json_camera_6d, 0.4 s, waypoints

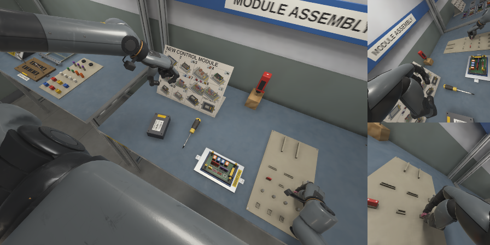R 505 309 711, 6 46 89, 78 -58 25, 0, tips 15 39 123, 24 52 125, 6 44 69, -13 40 61. L -76 -149 617, 0 57 82, -93 29 -20, 16, tips 18 -24 108, 26 -69 109, 6 -44 75, -13 -40 67. Base. Head 29 56. Camera 1650, 0 -56 -83
{"right": {"position": [0.505, 0.309, 0.711], "rotation": [-0.626, -0.673, 0.394, 0.777, -0.579, 0.246], "gripper": 0.000, "thumb": [0.015, 0.039, 0.123], "index": [0.024, 0.052, 0.125], "middle": [0.006, 0.044, 0.069], "ring": [-0.013, 0.040, 0.061]}, "left": {"position": [-0.076, -0.149, 0.617], "rotation": [0.355, 0.770, -0.530, -0.935, 0.293, -0.201], "gripper": 0.016, "thumb": [0.018, -0.024, 0.108], "index": [0.026, -0.069, 0.109], "middle": [0.006, -0.044, 0.075], "ring": [-0.013, -0.040, 0.067]}, "base": [0.000, 0.000, 0.000], "head": [0.505, 0.973]}

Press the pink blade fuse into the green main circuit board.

{"right": {"position": [0.501, 0.287, 0.678], "rotation": [-0.627, -0.672, 0.394, 0.776, -0.580, 0.246], "gripper": 0.000, "thumb": [0.020, 0.058, 0.115], "index": [0.022, 0.029, 0.113], "middle": [0.006, 0.044, 0.066], "ring": [-0.013, 0.041, 0.058]}, "left": {"position": [-0.076, -0.149, 0.616], "rotation": [0.355, 0.770, -0.530, -0.935, 0.293, -0.201], "gripper": 0.016, "thumb": [0.018, -0.023, 0.108], "index": [0.026, -0.069, 0.110], "middle": [0.006, -0.044, 0.075], "ring": [-0.013, -0.040, 0.067]}, "base": [0.000, 0.000, 0.000], "head": [0.503, 0.972]}
